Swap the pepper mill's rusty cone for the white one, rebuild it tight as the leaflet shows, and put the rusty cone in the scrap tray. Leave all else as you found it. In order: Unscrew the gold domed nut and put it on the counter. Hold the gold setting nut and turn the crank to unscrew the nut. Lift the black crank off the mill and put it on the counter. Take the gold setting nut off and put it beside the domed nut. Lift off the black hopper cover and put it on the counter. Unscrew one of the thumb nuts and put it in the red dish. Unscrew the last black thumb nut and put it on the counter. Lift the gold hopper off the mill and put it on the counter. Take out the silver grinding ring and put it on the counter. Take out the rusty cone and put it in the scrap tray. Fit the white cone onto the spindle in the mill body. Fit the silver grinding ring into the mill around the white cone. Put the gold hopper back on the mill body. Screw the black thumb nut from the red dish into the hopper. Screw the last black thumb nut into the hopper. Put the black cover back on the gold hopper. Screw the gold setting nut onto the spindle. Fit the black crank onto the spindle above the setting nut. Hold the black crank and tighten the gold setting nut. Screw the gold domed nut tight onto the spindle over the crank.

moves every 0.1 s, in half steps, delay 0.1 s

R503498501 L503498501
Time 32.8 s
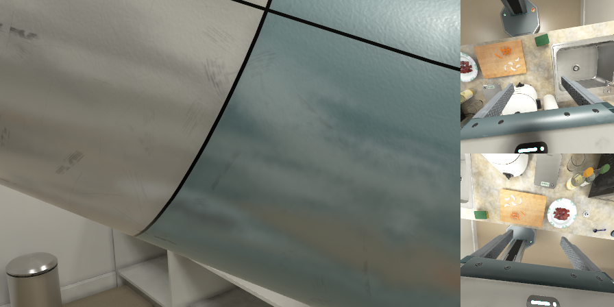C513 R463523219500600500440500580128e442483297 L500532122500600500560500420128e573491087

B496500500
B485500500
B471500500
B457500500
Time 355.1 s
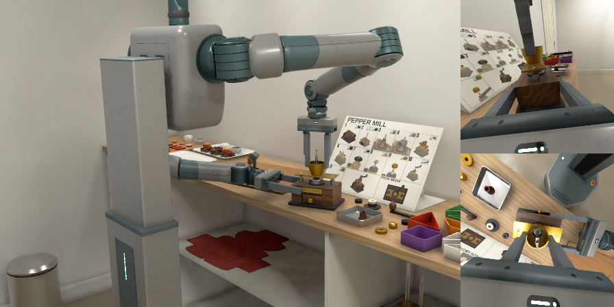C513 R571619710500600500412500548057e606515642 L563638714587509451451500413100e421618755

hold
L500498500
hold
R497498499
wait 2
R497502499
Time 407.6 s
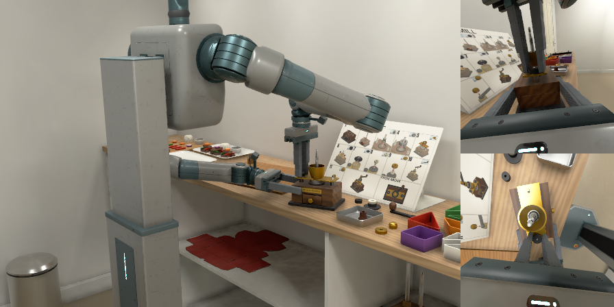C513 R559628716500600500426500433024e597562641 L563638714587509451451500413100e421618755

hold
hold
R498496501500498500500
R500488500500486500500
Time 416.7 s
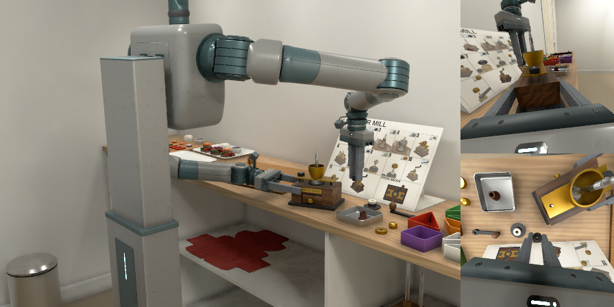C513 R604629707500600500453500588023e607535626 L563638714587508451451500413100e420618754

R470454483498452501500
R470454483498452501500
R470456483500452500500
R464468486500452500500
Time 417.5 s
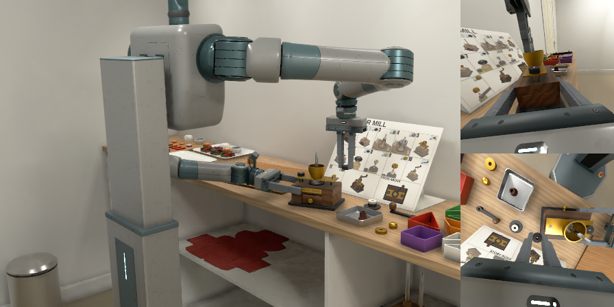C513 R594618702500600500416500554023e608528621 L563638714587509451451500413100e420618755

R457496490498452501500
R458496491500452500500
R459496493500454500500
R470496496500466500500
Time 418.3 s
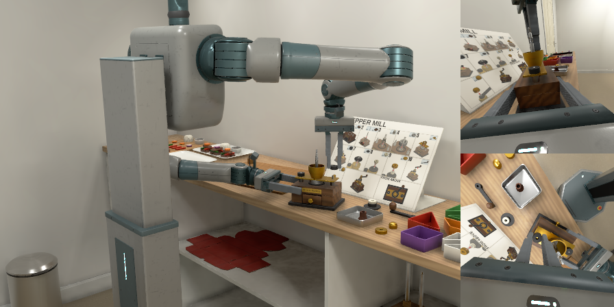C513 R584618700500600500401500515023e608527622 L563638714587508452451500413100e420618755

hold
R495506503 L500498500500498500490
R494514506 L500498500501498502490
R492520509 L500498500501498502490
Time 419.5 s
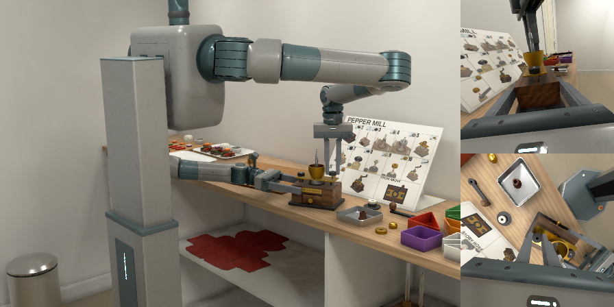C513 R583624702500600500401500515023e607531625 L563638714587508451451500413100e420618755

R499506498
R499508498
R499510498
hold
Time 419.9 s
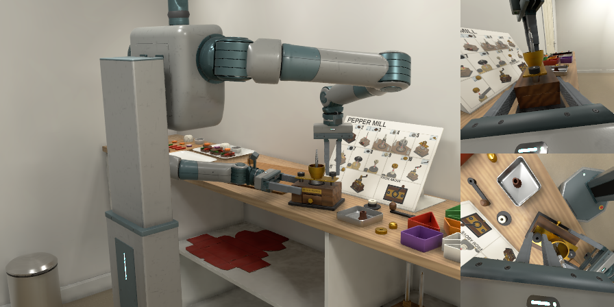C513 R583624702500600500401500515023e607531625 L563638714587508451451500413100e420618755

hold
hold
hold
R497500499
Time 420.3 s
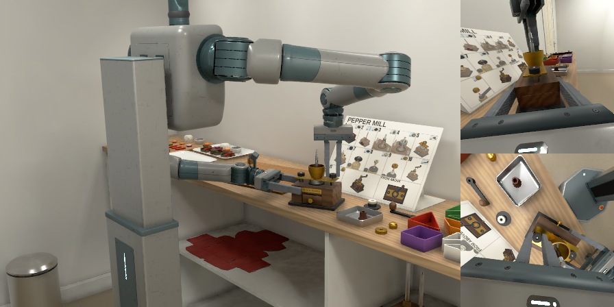C513 R583625702500600500401500515023e607532625 L563638714587509451451500413100e420618755

R497502499
hold
R497504499
R497504499
R497504499
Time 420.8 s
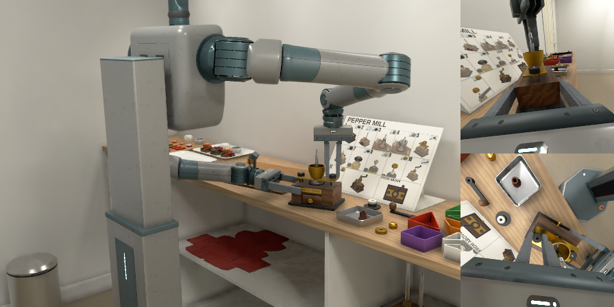C513 R583626702500600500401500515023e607532625 L563638714587509451451500413100e420618755

hold
hold
R497504499500538500500
R497504499500574500500e498510501
R497504499500606500500
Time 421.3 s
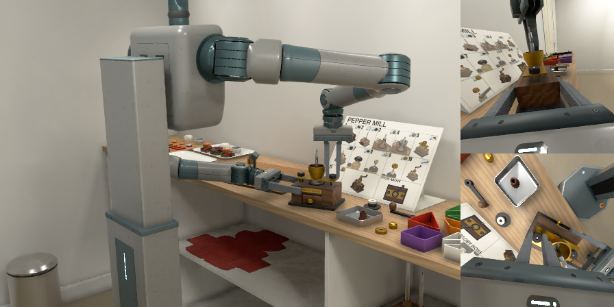C513 R583626702500600500403500523023e607532625 L563638714587509451451500413100e421618755

R497504499500618500500
R497504499500622500500
R497504499500624500500
R497504499500624500500
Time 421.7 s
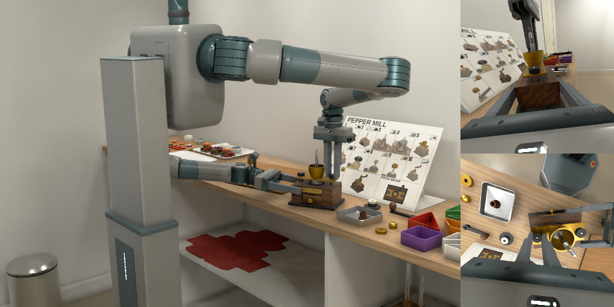C513 R583626702500600500434500575023e607535625 L563638714587509451451500413100e421618755

R497504499500626500500e497520495
R497504499500626500500
R497504499500626500500
R499504498500624500500
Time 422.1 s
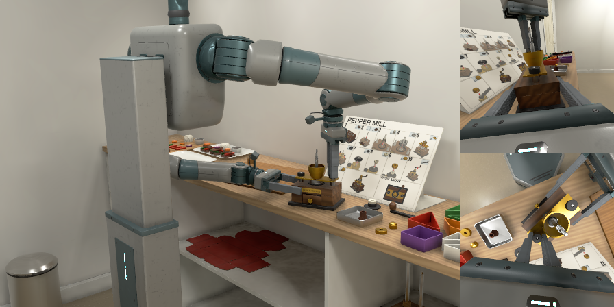C513 R583626702500600500496500600023e606538624 L563638714587509451451500413100e421618755

R499504498500624500500
R499504498500624500500
R496504498500626500500e494522494
R496504498500626500500e495522496
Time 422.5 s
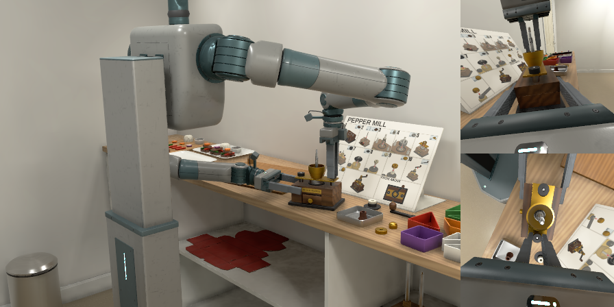C513 R583626703500600500558500581023e606542623 L563638714587509451451500413100e421618755

R496504498500624500500e495522496
R496504498500624500500e494526494
R496504498500624500500e493526495
R496504498500624500500e493526495
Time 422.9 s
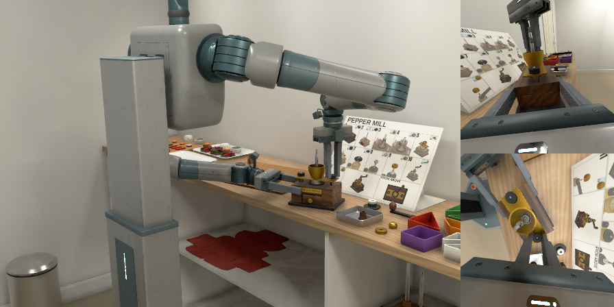C513 R583626703500600500596500527023e605545622 L563638714587509451451500413100e421618755

R496504498500624500500e493526495
R496504498500624500500e493528495
R496502498500626500500e493528495
R496502498500626500500e493528495
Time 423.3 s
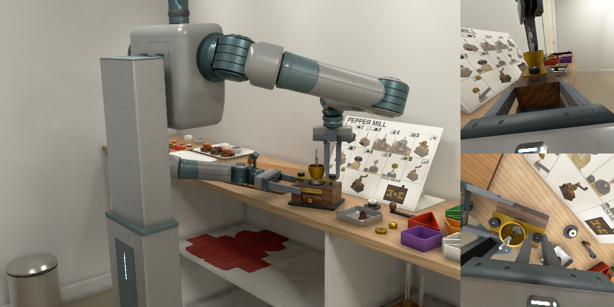C513 R583626703500600500592500462023e604548621 L563638714587509451451500413100e421618755

R496502498500626500500
R496502498501624502500
R496502498501624502500
R496502498501624502500
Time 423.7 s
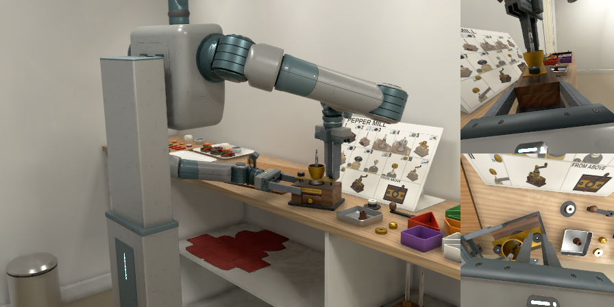C513 R583626703500600500548500413023e603552620 L563638714587509451451500413100e421618755

R496502498500624500500e489528497
R496502498500624500500e490526499
R496502498500624500500e490526499
R496504498500626500500e489530497
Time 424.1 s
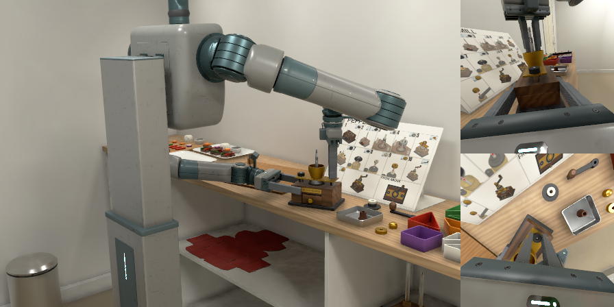C513 R583626702500600500484500401023e601556620 L563638714587509451451500413100e420618755

R496504498500620500500
R497504499500588500500
hold
hold
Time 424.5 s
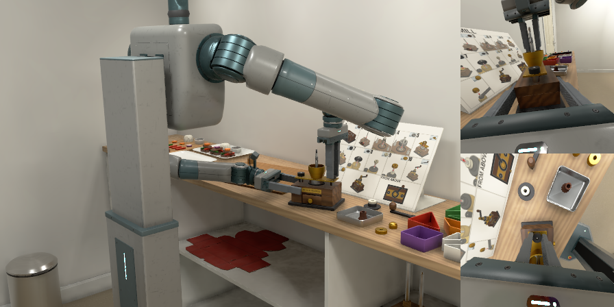C513 R583626702500600500432500426023e600561619 L563638714587509451451500413100e421618755

hold
hold
R497502499502502499500
hold
hold
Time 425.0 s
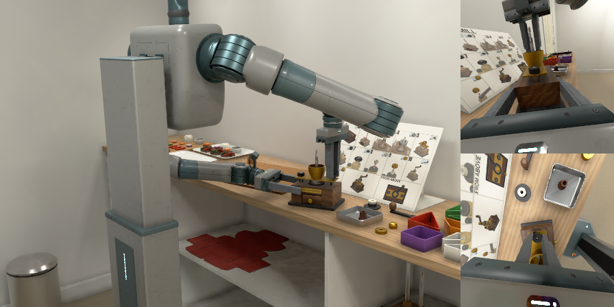C513 R583626702500600500428500430023e599561619 L563638714587509451451500413100e421618755

hold
hold
R497502499500500500515
R497502499500500500507
hold
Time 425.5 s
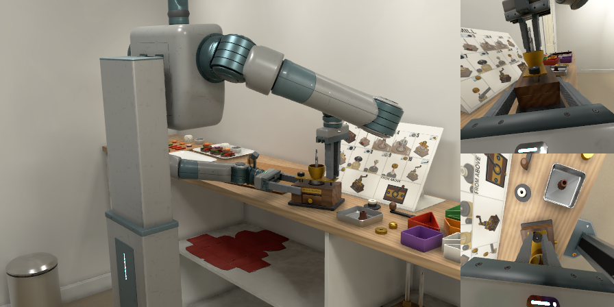C513 R583626702500600500428500430033e599561619 L563638714587509451451500413100e421618755

hold
R499498498500492500500
R499498498500454500500
R499500498500412500500
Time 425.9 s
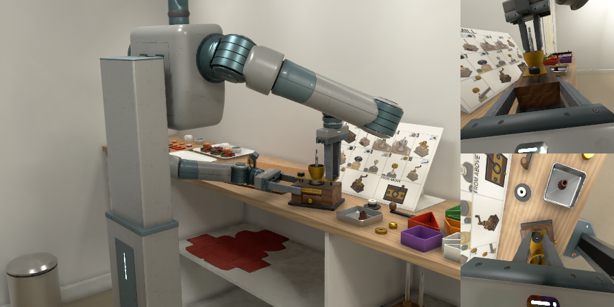C513 R583627702500600500430500429030e599562619 L563638714587509451451500413100e421618755

R499498498500376500500e513468502
R499498498500360500500e514464504
R500496500500354500500e515462506
R500498500500352500500e513466507
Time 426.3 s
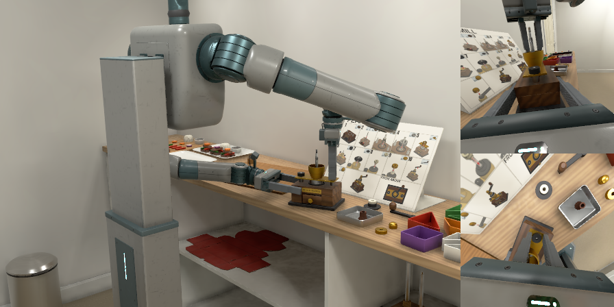C513 R583627702500600500476500403030e601558619 L563638714587509451451500413100e421618755

R500498500500352500500e513468507
R499498498500350500500e510468506
R497498499500350500500e510470506
R497498499500350500500e509470508
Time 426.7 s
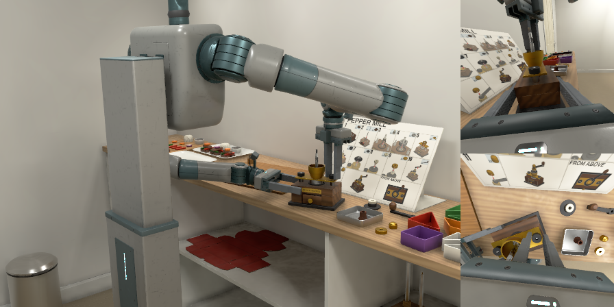C513 R583627702500600500553500415030e603553620 L563638714587509451451500413100e421618755

R498498501500350500500e509472508
R497498499500350500500e508472509
R498498501500350500500e508472509
R497498499500352500500e506472510
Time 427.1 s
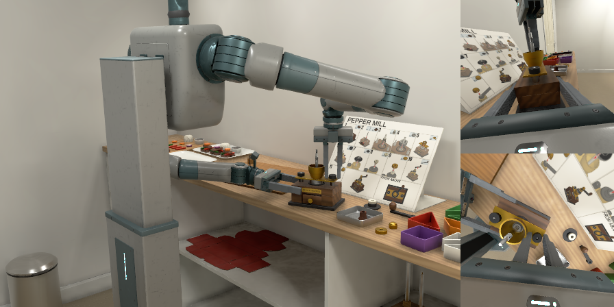C513 R583627702500600500600500490030e604548621 L563638714587509451451500413100e421618755

R498498501500352500500e506472510
R497498499500352500500e505472509
R500498500500350500500e505474509
R499498498500350500500e505474509
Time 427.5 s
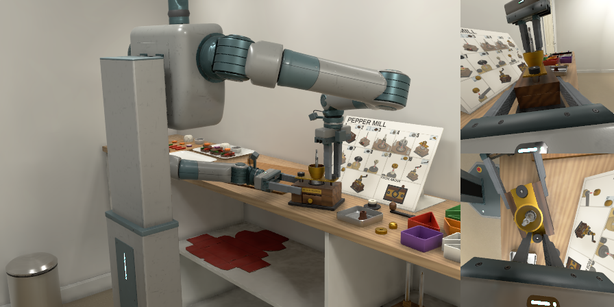C513 R583627702500600500576500565030e605543622 L563638714587508451451500413100e420618755

R499498498502350499500e505474509
R497496499502350499500
R497498499500350500500
R497498499500352500500
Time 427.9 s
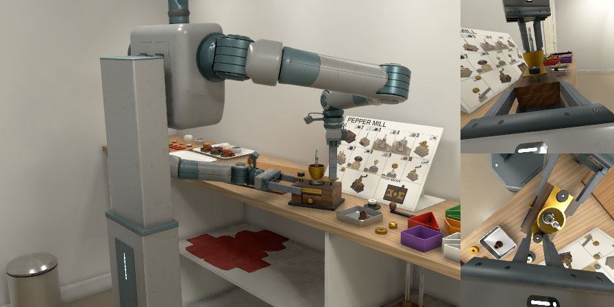C513 R583627702500600500505500600030e606539623 L563638714587508451451500413100e420618754

R497498499500352500500
R499498498500352500500
R499498498500350500500e504474511
R499498498500350500500e504472511
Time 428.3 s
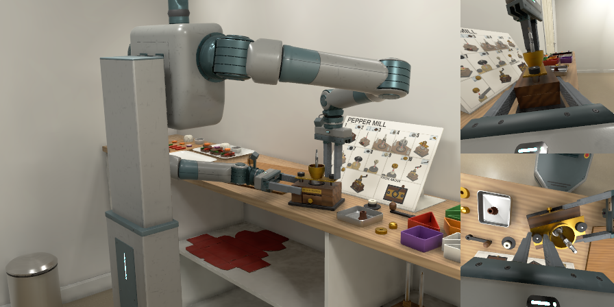C513 R583627702500600500431500573030e607536624 L563638714587508451451500413100e420618754

R497498499500350500500e504472511
R496498500500358500500e502478512
R497498502500396500500e501484511
R497498499500440500500
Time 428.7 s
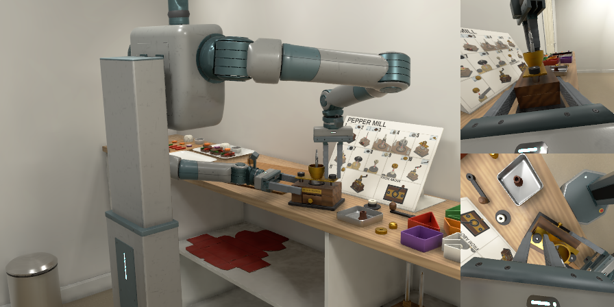C513 R583627702500600500400500502030e607532626 L563638714587509451451500413100e420618755

hold
R499498498500492500480
hold
hold
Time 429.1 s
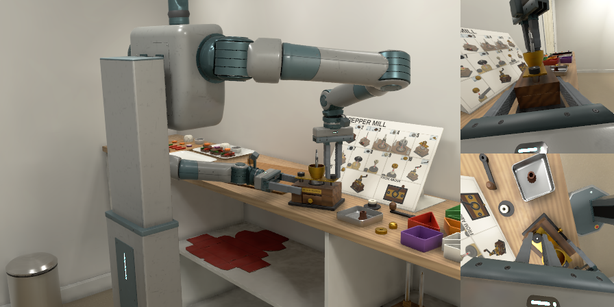C513 R583627702500600500401500485024e607530626 L563638714587509451451500413100e421618755

hold
R497498499500506500500
R497498499500544500500
R496498500500588500500
R497500499500624500500
R497500499501640502500
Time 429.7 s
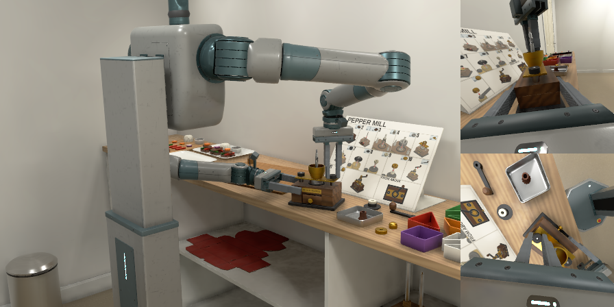C513 R583627702500600500400500502024e607531626 L563638714587508451451500413100e420618755

R497500499501648502500e497524490
R497500499500650500500e496522493
R497500499500650500500e497522495
R497500499500650500500e497524495
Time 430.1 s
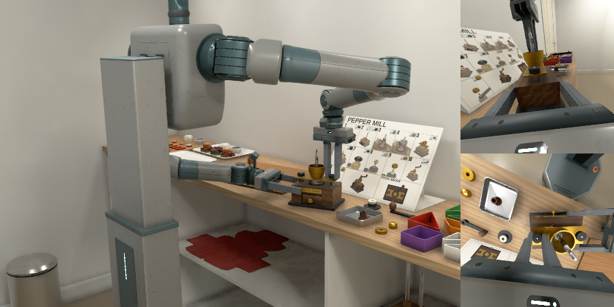C513 R583627702500600500430500572024e607535624 L563638714587509451451500413100e420618755

R497500499500650500500
R497500499500650500500
R497500499500648500500
R499500498500648500500
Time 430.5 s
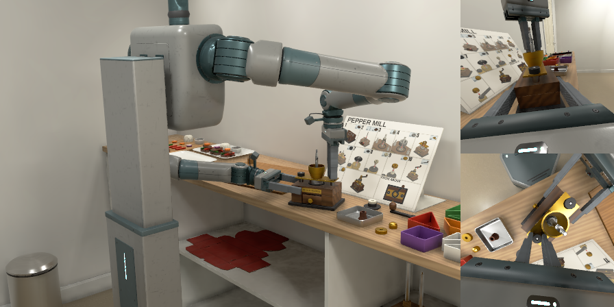C513 R583627702500600500494500600023e606539623 L563638714587509451451500413100e421618755

R499500498500650500500
R497500499500650500500e493526495
R497500499500650500500e494524497
R497500499500650500500e494524497
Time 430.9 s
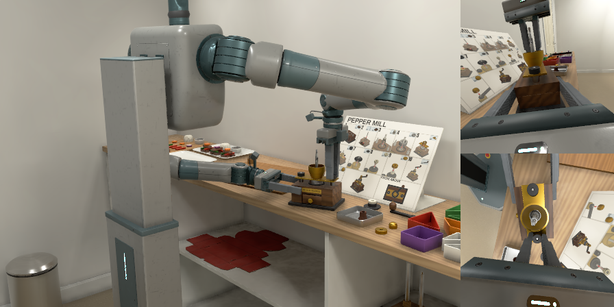C513 R583627703500600500575500566023e605544622 L563638714587508451451500413100e421618755

R499500498500650500500e493528495
R498500497500650500500e493530495
R498500497500650500500e492530493
R496500498500650500500e491530496
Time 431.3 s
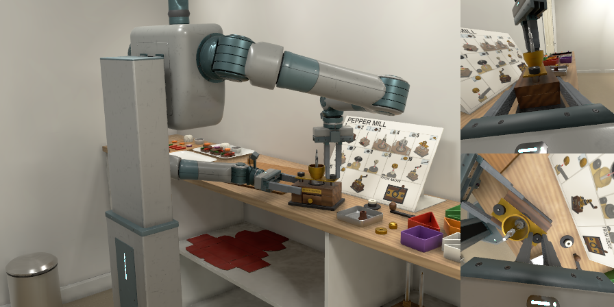C513 R583627703500600500600500501023e604547621 L563638714587508451451500413100e421618755

R496500498500648500500e491532496
R496500498500648500500e489532497
R496500498500648500500e489534497
R495500498500650500500e489534497
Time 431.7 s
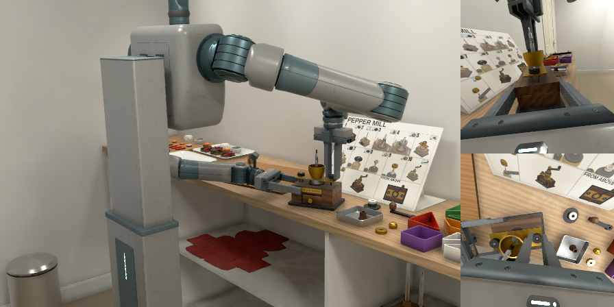C513 R583627703500600500570500429023e603552620 L563638714587508451451500413100e421618755

R495500498500650500500e487534498
R496500500500650500500e486534499
R496500500501650502500e486536499
R496500500501642502500e486534499
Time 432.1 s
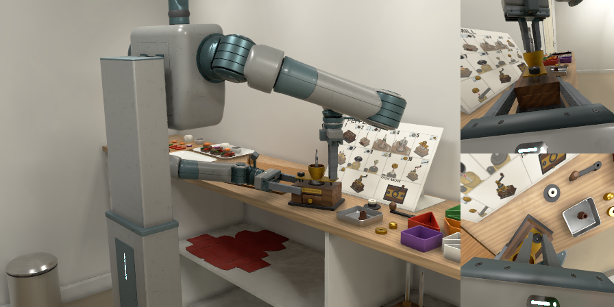C513 R584627702500600500486500401023e601557619 L563638714587509451451500413100e421618755

R496500500501604502500
R496500500500560500500
hold
hold
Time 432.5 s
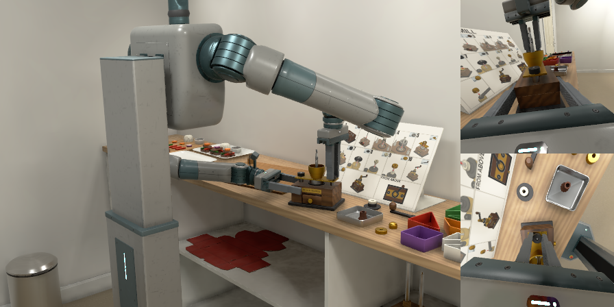C513 R584627702500600500431500428023e599561619 L563638714587509451451500413100e421618755

hold
hold
hold
R497500502501500502514
